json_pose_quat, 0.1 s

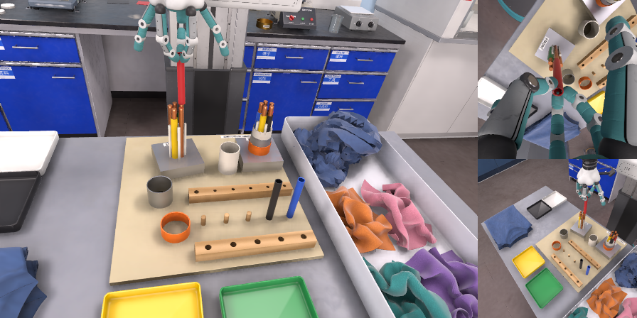R 365 -119 304, 3 3 -100, 99 -17 2, 10, tips 0 -12 146, 92 -30 144, 8 11 146, -8 11 146, -89 -29 145. Camera 995 -156 548, -74 23 -63, 21 97 11
{"arm": {"position": [0.365, -0.119, 0.304], "rotation": [0.002, -0.765, -0.644, -0.018], "gripper": 0.010, "thumb": [0.000, -0.012, 0.146], "index": [0.092, -0.030, 0.144], "middle": [0.008, 0.011, 0.146], "ring": [-0.008, 0.011, 0.146], "little": [-0.089, -0.029, 0.145]}}

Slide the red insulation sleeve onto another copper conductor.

{"arm": {"gripper": 0.000, "thumb": [0.001, -0.003, 0.141], "middle": [0.002, 0.003, 0.141], "ring": [-0.002, 0.003, 0.141]}}
